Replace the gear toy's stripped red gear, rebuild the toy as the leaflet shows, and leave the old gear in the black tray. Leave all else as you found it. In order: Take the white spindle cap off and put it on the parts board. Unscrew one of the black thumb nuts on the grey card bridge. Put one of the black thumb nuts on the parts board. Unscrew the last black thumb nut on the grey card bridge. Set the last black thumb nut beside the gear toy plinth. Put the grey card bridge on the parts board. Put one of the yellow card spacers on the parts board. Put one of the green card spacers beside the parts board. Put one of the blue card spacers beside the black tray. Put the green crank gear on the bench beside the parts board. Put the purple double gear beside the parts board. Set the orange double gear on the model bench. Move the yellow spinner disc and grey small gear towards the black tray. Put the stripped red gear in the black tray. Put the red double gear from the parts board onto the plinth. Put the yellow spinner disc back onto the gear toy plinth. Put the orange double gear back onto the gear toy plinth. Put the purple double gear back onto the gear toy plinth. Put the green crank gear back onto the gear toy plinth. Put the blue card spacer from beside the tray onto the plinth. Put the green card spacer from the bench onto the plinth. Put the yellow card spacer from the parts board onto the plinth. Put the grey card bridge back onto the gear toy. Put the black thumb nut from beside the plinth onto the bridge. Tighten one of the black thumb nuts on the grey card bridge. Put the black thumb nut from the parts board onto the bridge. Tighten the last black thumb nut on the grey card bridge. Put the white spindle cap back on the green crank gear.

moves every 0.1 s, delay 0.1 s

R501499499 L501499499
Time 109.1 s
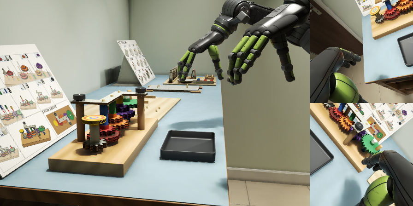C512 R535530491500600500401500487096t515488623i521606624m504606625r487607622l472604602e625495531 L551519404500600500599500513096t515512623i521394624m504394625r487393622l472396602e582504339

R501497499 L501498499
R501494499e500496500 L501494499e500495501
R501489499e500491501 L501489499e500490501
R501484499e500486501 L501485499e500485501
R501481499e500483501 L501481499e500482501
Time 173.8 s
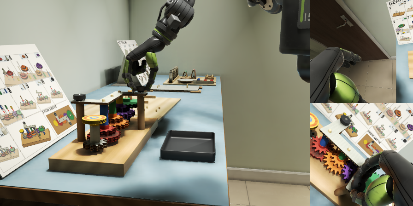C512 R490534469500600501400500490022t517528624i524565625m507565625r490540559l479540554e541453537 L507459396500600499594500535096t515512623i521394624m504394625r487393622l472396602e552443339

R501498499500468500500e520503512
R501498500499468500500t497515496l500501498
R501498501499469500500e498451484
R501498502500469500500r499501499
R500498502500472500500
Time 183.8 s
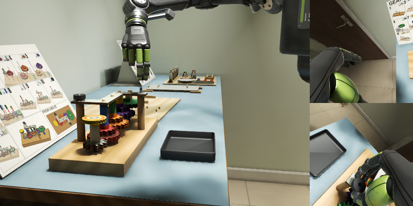C512 R491527476500600500499500400022t515528624i523564626m506565625r490543556l478542551e546465542 L508458396500600500594500535096t515512623i521394624m504394625r487393622l472396602e552443339

R505509543501532500500e549565506
R506513546501531499500t500515496i499491497e547550500
R508518548501530499500e546537497
R507523548501530500500
R505527544501529500500
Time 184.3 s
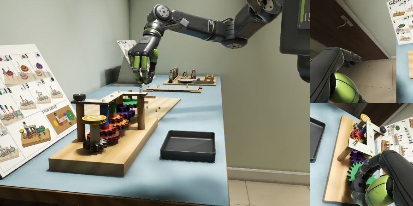C512 R494534500500600499443499418022t514528624i524564625m506565625r490543556l478542551e573498545 L508458396500600500594500535096t515512623i521394624m504394625r487393622l472396602e552443339

R504532539501528500500
R504536532502527500500
R506541523501527500500
R506541516501524500500
R503536509501519500500
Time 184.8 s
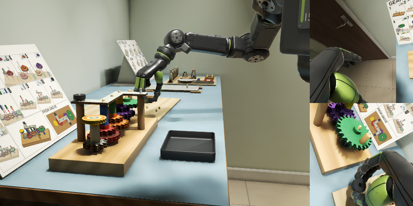C512 R496557519500600499408500462022t514527624i524563625m506565625r490543556l478542551e593512538 L508459396500600499594500535096t515512623i521394624m504394625r487393622l472396602e552443339

R501528504501513500500
R501519501501506500500
R501512500
R501504499
hold
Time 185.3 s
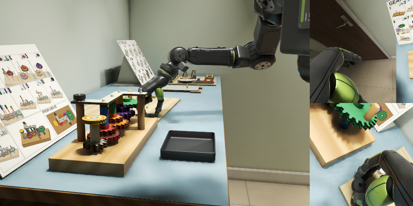C512 R496567520500600500404500473022t514527624i524563625m506565625r490543556l478542551e594516535 L507459396500600499594500535096t515512623i521394624m504394625r487393622l472396602e552443339

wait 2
R501499500t501509498i499495499m500495499
Rt500502500i500499500m500499500
Rt500498500i500502500m500502500
Rt500497500i500504500m500504500
Rt500494500i500508500m500507500r500499501l500499501
Rt501494500i500508500m500508500r500500503l500500503
Ri500507500m500507500r500499504l500499503
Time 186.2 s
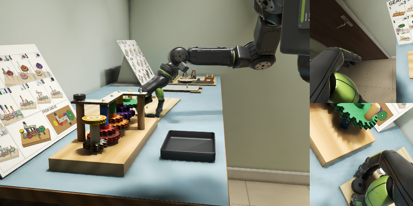C512 R496567520500600500404500473035t514521624i524571625m506571625r490542558l478541552e594516535 L508458396500600499594500535096t515512623i521394624m504394625r487393622l472396602e552443339

Rt501500500i500503500l501498506
Ri500499500r500497504
R501498500r500498504l500500503
R501495500i500499500m501501500l500500502
R501488500m500499500r500500502
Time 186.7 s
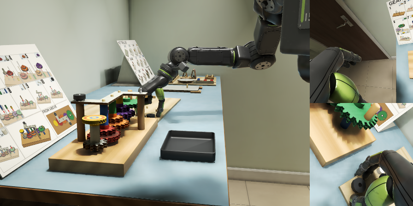C512 R496566520500600500404500473038t515521624i524573625m506575625r490540563l478539558e594516535 L508459396500600499594500535096t515512623i521394624m504394625r487393622l472396602e552443339

R500478499500503501500m500498500r500500502
R500468498500509500500
R499461495500516500500
R495456488500522500500m500499500
R491456481500525500500
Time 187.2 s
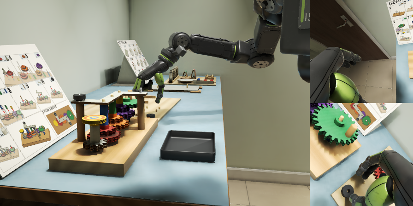C512 R495549518500600500400500495037t515521624i524573625m506573625r490540566l478539559e592515536 L508458396500600499594500535096t515512623i521394624m504394625r487393622l472396602e552443339

R487459475500526500500
R484464470500526500500
R482468465500526499500e438480507
R483473465500523500500e437468507
R486481473500518500500e449465505
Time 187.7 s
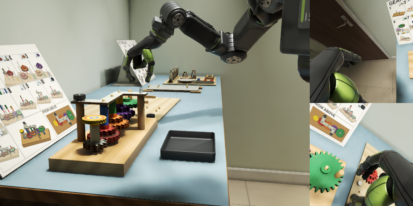C512 R485530502500600501409499541037t515521624i524573625m506573625r490540566l478539559e564506539 L507459396500600499594500535096t515512623i521394624m504394625r487393622l472396602e552443339

R490489479499513500500e461469501
R490491481499511500500e466474497
R490491482499511500500e467488489
R490492482500511500500e469507480
R491494480500510500500
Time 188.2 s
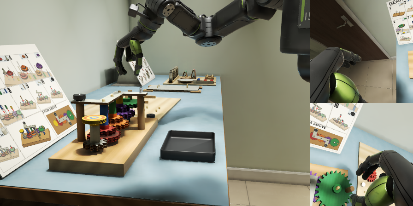C512 R479526492500600501421500562037t515521624i524573625m506573625r490540566l478539559e544498535 L508458396500600499594500535096t515512623i521394624m504394625r487393622l472396602e552443339

R491493478500509500500e471509476
R491493478500509500500e471488484
R491493479500510501500e472471490
R492494481499510501500e474466490
R492495482499510500500e475466487
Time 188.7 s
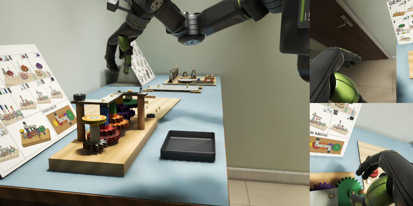C512 R474523482500600501433499574037t515521624i524573625m506573625r490540566l478539559e531494527 L507458396500600499594500535096t515512623i521394624m504394625r487393622l472396602e552443339

R491495481500510500500e476470484
R490495480500510500500e477471481
R487497472500514500500e472472469
R482497462500520500500e466469453
R479498457500525500500e466471441
